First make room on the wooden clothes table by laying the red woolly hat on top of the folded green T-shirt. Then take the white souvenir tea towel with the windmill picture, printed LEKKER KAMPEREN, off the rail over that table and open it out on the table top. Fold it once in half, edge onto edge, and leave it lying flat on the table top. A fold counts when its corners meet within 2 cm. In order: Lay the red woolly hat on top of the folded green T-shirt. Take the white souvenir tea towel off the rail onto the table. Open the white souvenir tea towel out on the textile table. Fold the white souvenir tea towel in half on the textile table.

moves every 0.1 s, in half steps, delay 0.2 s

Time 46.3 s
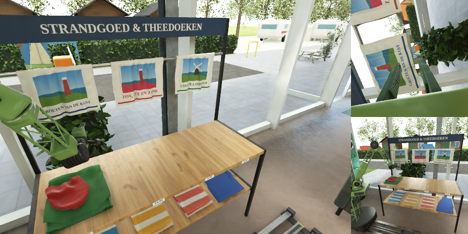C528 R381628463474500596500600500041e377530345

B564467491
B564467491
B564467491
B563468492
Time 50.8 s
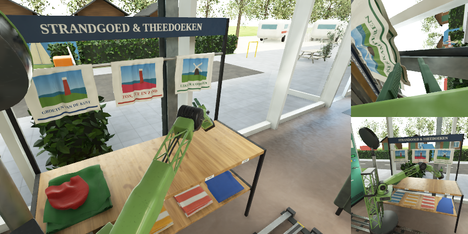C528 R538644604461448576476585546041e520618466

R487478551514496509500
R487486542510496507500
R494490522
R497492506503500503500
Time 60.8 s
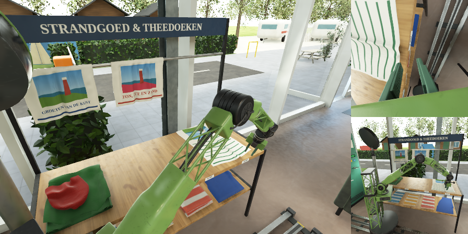C528 R621695487482596520579526445035e557576410

R542500486499464493500
R540500487499464493500
R543498484502464493500
R543498484502464493500
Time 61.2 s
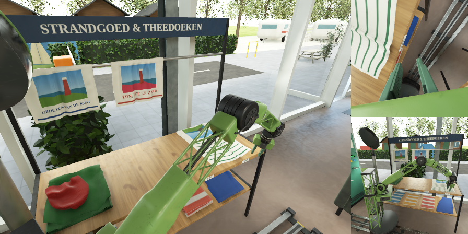C528 R631695484482597515593522469035e562581409

R543500484499464493500
R543500487499464493500
R543500487499464493500
R543500487500464494500
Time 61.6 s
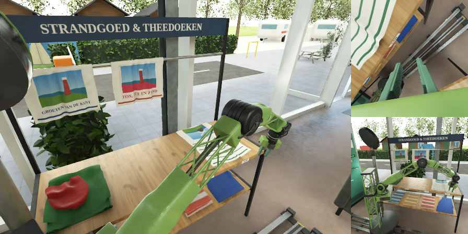C528 R640695480483598510598517497035e567587409

R544498486502464493500
R544498483500464492500
R543500484500464492500
R543502487500464494500
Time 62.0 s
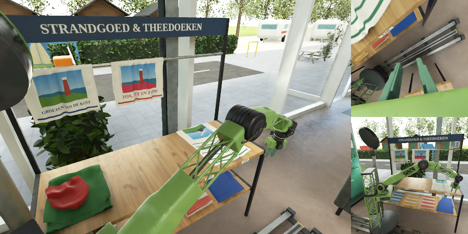C528 R650695478486599506596512524035e572592409

R543498487499462493500
R544498489500462492500
R543500487502464493500
R546500485500464494500
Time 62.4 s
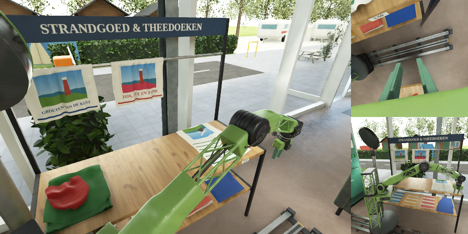C528 R660694474490599502586507550035e576598408

R546498487499464493500
R544500489500464492500
R540498487502466493500
R537498487500470494500
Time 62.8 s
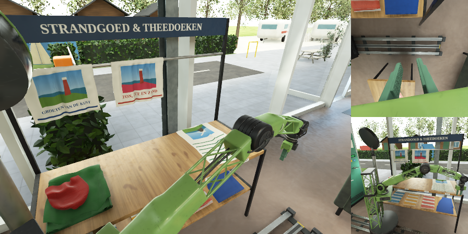C528 R669694471495600500569503572035e580604407

R531500493499476496500
R523500495499482496500
R513498496500490497500
hold
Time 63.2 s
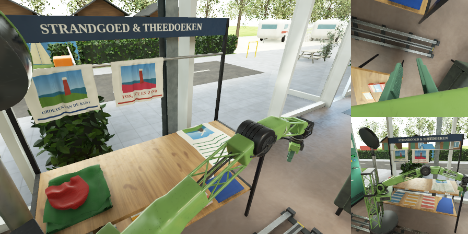C528 R677694469499600500551501586035e584609406

R500502500
hold
B499500500
B494502503
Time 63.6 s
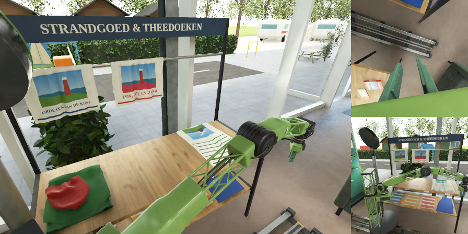C528 R679694469500600500547500588035e584610406

B485507507
B474511512
B464515516
B456520520
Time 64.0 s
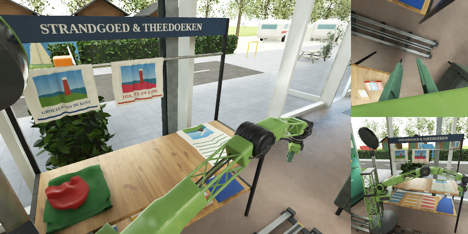C528 R675694469500600500546500589035e580610406

B450523523
B446526526
B443529527
B442530528
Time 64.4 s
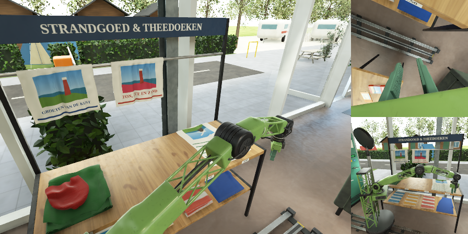C528 R647694473500600500541500591035e557610404

B444531527
B449531525
B454528523
B460525520
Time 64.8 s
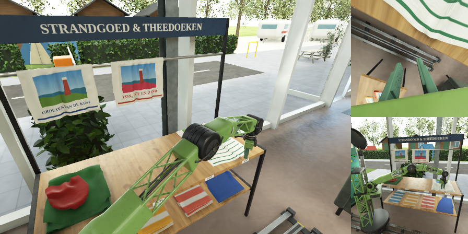C528 R607694477500600500533500594035e523610401

B468522517
B477516513
B486509507
B495504502
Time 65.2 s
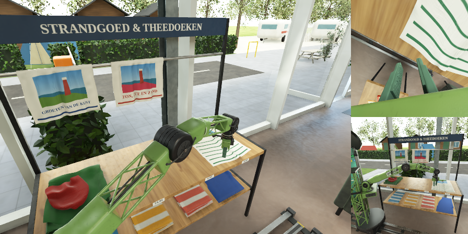C528 R575694479500600500527500596035e496610398

hold
hold
hold
hold
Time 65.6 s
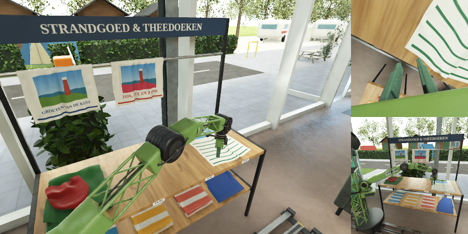C528 R569694480500600500525500597035e490610397

hold
hold
R493524501500504500510
R486548502501506499500
R479562504503508500500
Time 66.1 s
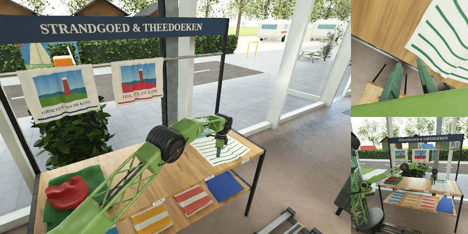C528 R569694480500600500526500597035e491610397

R479562504504510499500
R486554502501508499500
R490542501501504499500
R494532500
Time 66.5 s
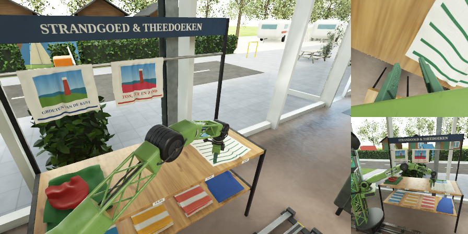C528 R565706480500600502531498595045e489610398

R497526500
R499526501
R500526500
R500516500
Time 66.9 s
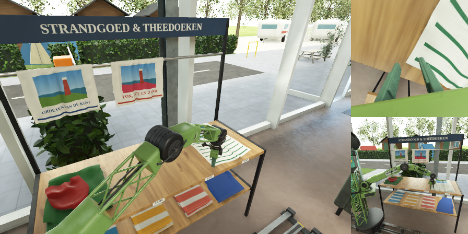C528 R564714481501600502533497594045e489611399

hold
hold
R507510516499502501460
R510514529499500501460
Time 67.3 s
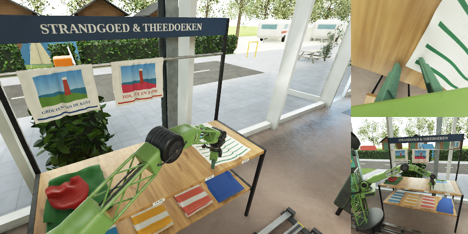C528 R564717481501600503533497594044e490612400

R509516527500500500460
R504514513500500500467
R501510504
hold
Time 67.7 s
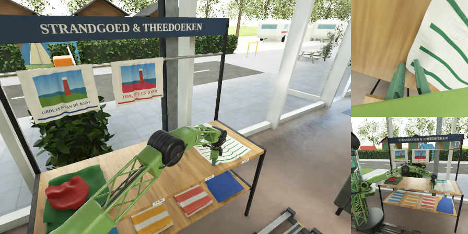C528 R565718485501600503534497594015e491619402

hold
hold
R495500474494500497500
R488498446492500494500
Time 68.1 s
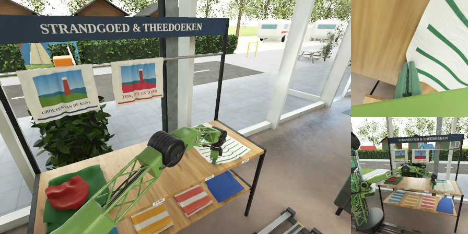C528 R565718485501600502534498594002e491620403

R483496423488500493500
R483492412485500490500
R479492407483500491500
R476490407483500491500
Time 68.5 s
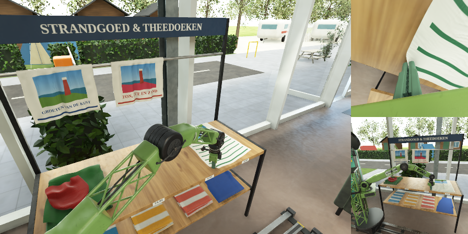C528 R563718473506600496534502594002e488609399

R473492410482500489500
R466488411482502489500
R455490416488506490500
R443492419495512491500
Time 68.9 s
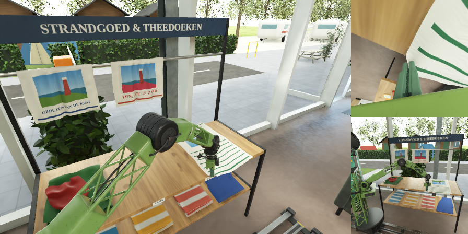C528 R557716453514598484534510593002e484593392

R432492424497516491500
R423494430499518493500
R414496441499520493500
R410496447502520493500
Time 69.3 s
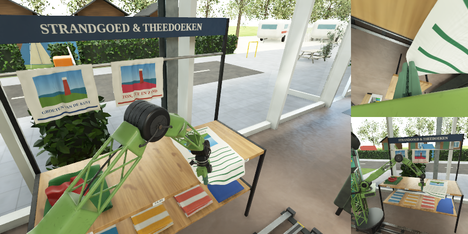C528 R544715435519596479543511589002e476577386

R404496459503522494500
R401496467504524496500
R396498480509524497500
R393500491513526499500
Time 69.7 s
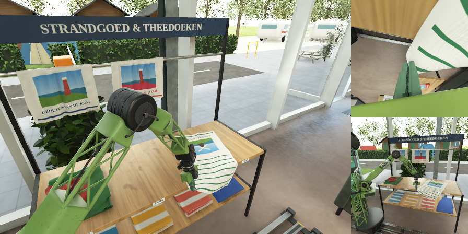C528 R524714425521595478557506582002e465565382

R391500501514526500500
R394500509513526502500
R395500516514526500500
R394500525514526500500
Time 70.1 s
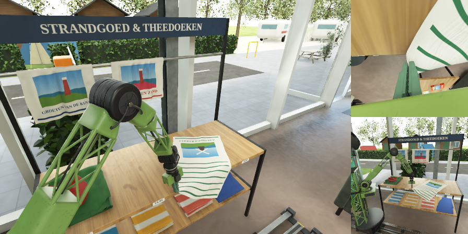C528 R500714423519597484572498570002e453556382

R394500530514526503500
R397500536514526506500
R401500543514524506500
R403502552514524506500
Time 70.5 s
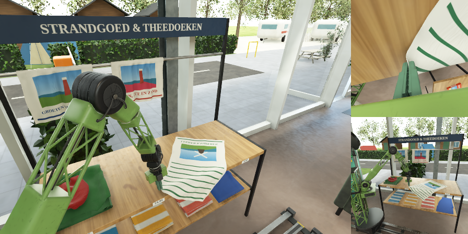C528 R477714428516598491584492553002e440551384

R406502558514524506500
R410500562514524506500
R414500567514524506500
R418502571514524506500
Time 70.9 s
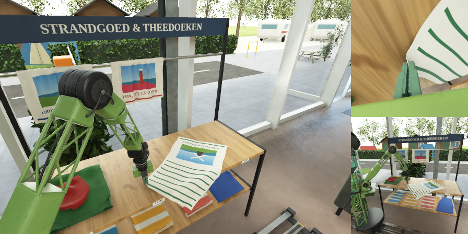C528 R456714440511599498593491536002e428550389

R421502574514522509500
R427502577512520510500
R432500580514518512500
R435502583515520510500
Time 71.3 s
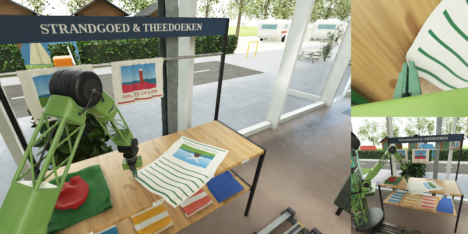C528 R438714456506600507598493518002e418551394

R439502584515520510500
R441502586514518512500
R445502579514518512500
R447500569514516509500
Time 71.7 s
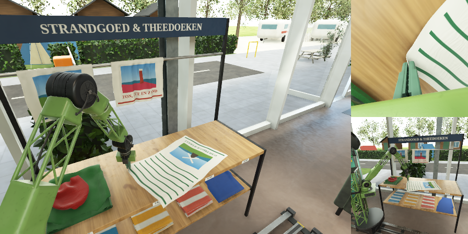C528 R424715474500599516600500503002e410555401

R449504551510514505500
R452504531507512502500
R457504518506510500500
R461504511506506500500
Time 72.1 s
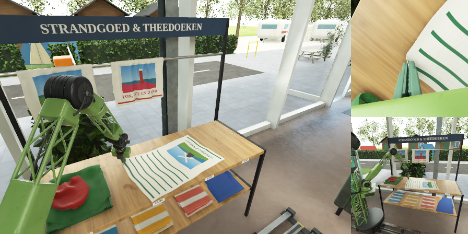C528 R412715487497597524600505492002e404559406

R476504506503504500500
hold
hold
hold
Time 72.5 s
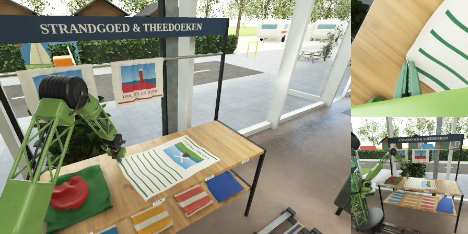C528 R406716489498596527599505488002e398560407

hold
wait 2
R501494499500500500532
R499486496
R489484494
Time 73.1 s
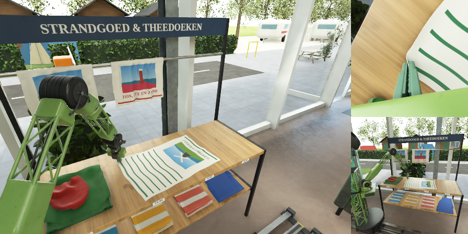C528 R406716489498596527599505488002e398560407

R479486492
R471484489
R466474488
R476452492
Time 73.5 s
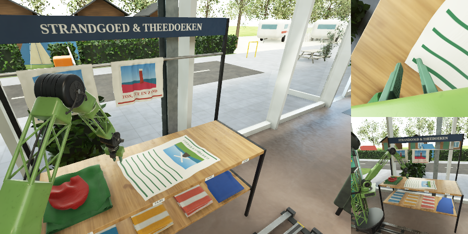C528 R403712488498596527599505487034e396557405

R495432494500498500500
R515434484499490499500
R526450470497482497500
R540472455496472496500
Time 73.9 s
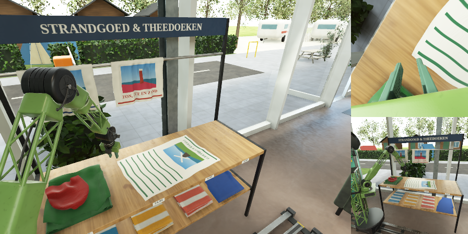C528 R399701486498596527599505489034e393550399

R549490444496466496500
R554500438495464494500
R553498437495464494500
R553498437493464496500
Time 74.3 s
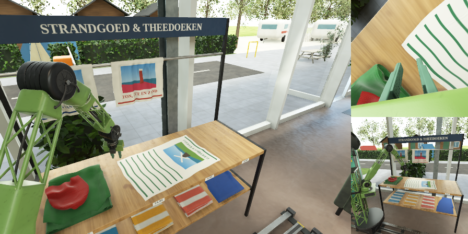C528 R409696475496597524599502511034e398544390

R554500438493464496500
R553498439495464494500
R553498437495464494500
R554498438495464494500
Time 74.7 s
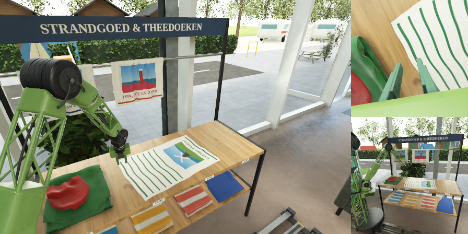C528 R420695461494598518593499538034e406540384

R554498438495464494500
R554498438495462494500
R556498437495462494500
R554500438495464494500
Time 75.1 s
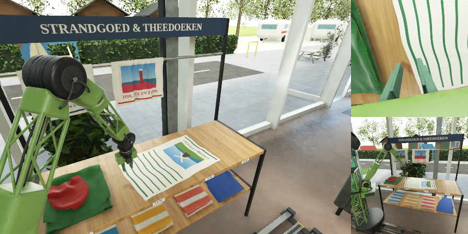C528 R432695448494599513578497562034e414537378

R554498438495464494500
R556498440495464494500
R557498438495464494500
R554498438495464494500
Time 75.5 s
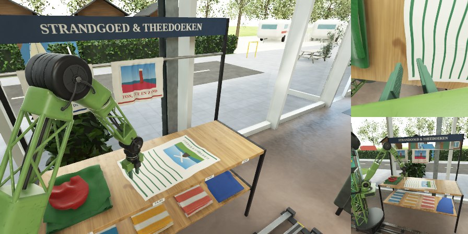C528 R445695434495600508557497582034e421535372

R554498438495466494500
R553498442495466494500
R550498448495468494500
R540498457496476496500
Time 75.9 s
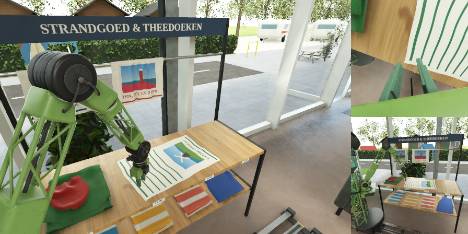C528 R457694420497600503533498594034e427533365

R528498468497482497500
R513500485
R504500496499498499500
hold
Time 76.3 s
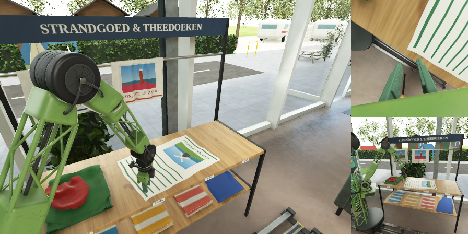C528 R464694412499600501516499599034e432532361

hold
R494522503500498500510
R490548507501494499500
R487564509503494500500
